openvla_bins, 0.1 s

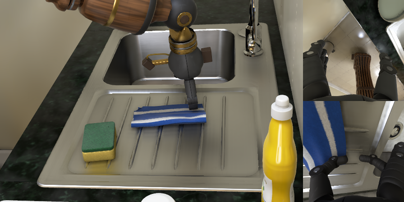R 94 -4 1154, 16 77 62, -6 -62 78, 24, tips 0 -22 129, 23 98 133, 0 20 130, -23 103 129. L -278 -451 1563, 9 85 51, 60 36 -71, 126, tips 0 76 145, 23 -74 147, 0 -74 147, -23 -74 147. Camera 603, -10 -85 -51

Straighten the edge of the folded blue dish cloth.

128 129 128 128 128 128 49 128 128 128 128 128 128 128 128 128 128 128 128 128 128 128 128 128 128 255 128 128 128 128 128 128 128 128 128 128 128 128
